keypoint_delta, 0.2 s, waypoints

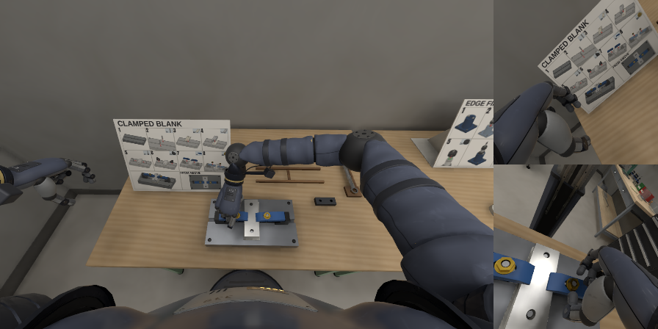R -38 597 224, 1 100 -2, -28 -2 -96, 18, tips 17 24 106, 17 70 108, 6 44 74, -10 40 66, -22 39 60. L -433 409 221, 0 100 0, -16 0 -99, 49, tips 15 -15 124, 24 -78 125, 6 -79 125, -10 -40 66, -21 -39 60. Base. Camera 681, 0 80 59, 100 0 0

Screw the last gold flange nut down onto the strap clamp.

R499502498494500509514501497t500500500i500500500m500500500r500501500l500500500 L501499500499501495500501504t500499500i500500500m500500500r500500499l500500500 B500500500
